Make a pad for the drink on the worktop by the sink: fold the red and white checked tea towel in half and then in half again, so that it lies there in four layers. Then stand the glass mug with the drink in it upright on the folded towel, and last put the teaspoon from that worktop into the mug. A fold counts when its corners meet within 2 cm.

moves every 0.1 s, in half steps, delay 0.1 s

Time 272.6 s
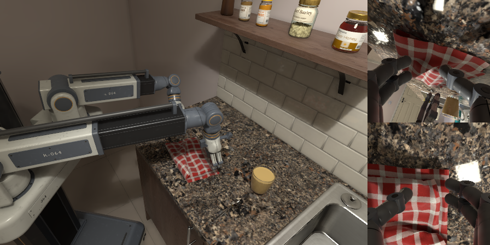C538 R531675408510599507536503407043t500469646i512530647m488530647e501614395 L495676451514571431581531549037t500523647i512469647m488469647e464628481

L468510505468492508500
L468512505470492509500
L471512503470494509500
L474512502473496508500
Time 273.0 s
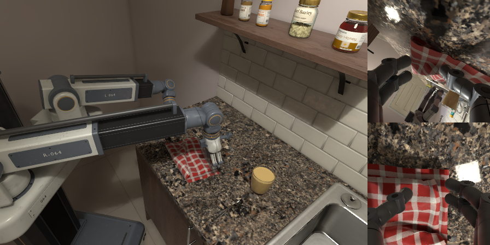C538 R531675408510599507536503407043t500469646i512530647m488530647e501614395 L488678451515554417576547544037t500523647i512469647m488469646e459639488

L483506502
L493500501496498503500
hold
L499498497500500500500
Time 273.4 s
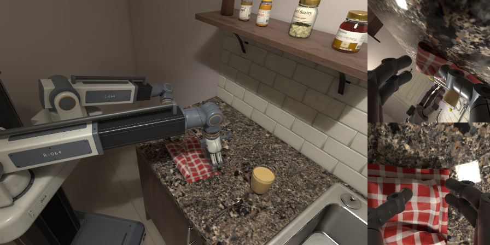C538 R531675408510599507536503407043t500469646i512530647m488530647e501614395 L486679452515549414574552542037t500523647i512469647m488469646e457642490

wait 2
Lt500502499i500503501m500498500
Lt500501499
Lt500500499i500503501
Lt500499500i500504501
